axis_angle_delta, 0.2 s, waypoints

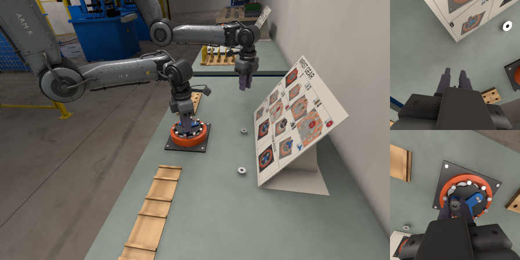R 290 -29 77, 1 0 -100, -50 86 0, 24. L 508 237 120, 0 1 -100, -70 -71 0, 24. Base. Camera 467 -615 506, -19 78 -59, 98 18 -7

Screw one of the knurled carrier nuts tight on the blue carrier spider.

right position: -0.1 -0.1 0.0; rotation: -0.03 0.01 -1.00 1.7; gripper: 3.9
left position: 0.0 0.0 0.0
base: 0.0 0.0 0.0
